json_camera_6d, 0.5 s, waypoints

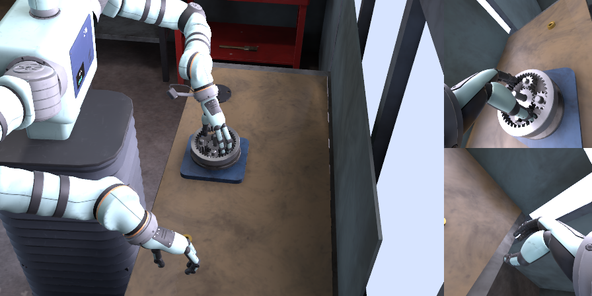R -91 227 988, 0 74 67, 99 11 -11, 41, tips 13 12 104, 20 66 105, 5 66 106. L -20 -20 1351, -1 74 67, -60 -54 59, 77, tips 14 1 106, 20 -89 105, 5 -89 105. Camera 1822, 0 -74 -67
{"right": {"position": [-0.091, 0.227, 0.988], "rotation": [0.158, -0.663, 0.732, 0.987, 0.109, -0.114], "gripper": 0.041, "thumb": [0.013, 0.012, 0.104], "index": [0.020, 0.066, 0.105], "middle": [0.005, 0.066, 0.106]}, "left": {"position": [-0.020, -0.020, 1.351], "rotation": [-0.802, 0.398, -0.446, -0.598, -0.541, 0.592], "gripper": 0.077, "thumb": [0.014, 0.001, 0.106], "index": [0.020, -0.089, 0.105], "middle": [0.005, -0.089, 0.105]}}

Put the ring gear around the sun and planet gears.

{"right": {"position": [-0.091, 0.228, 0.987], "rotation": [0.158, -0.663, 0.732, 0.987, 0.109, -0.114], "gripper": 0.041, "thumb": [0.013, 0.012, 0.104], "index": [0.020, 0.066, 0.105], "middle": [0.005, 0.066, 0.105]}, "left": {"position": [-0.019, -0.017, 1.352], "rotation": [-0.802, 0.398, -0.445, -0.598, -0.540, 0.593], "gripper": 0.081, "thumb": [0.015, 0.038, 0.087], "index": [0.020, -0.090, 0.104], "middle": [0.005, -0.096, 0.103]}}
